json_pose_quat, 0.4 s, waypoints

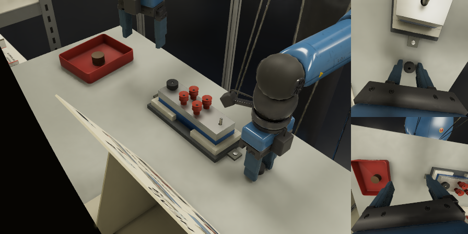R 415 -198 127, 0 1 -100, -28 96 1, 85. L 447 198 15, 0 0 -100, -100 4 0, 37. Base. Camera 920 455 608, -51 -54 -67, -73 68 1
{"right": {"position": [0.415, -0.198, 0.127], "rotation": [0.000, 0.144, -0.990, -0.003], "gripper": 0.085}, "left": {"position": [0.447, 0.198, 0.015], "rotation": [0.001, -0.694, 0.720, -0.001], "gripper": 0.037}, "base": [0.000, 0.000, 0.000]}

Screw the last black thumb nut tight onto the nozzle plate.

{"right": {"rotation": [0.001, 0.144, -0.990, -0.002]}, "left": {"gripper": 0.000}}
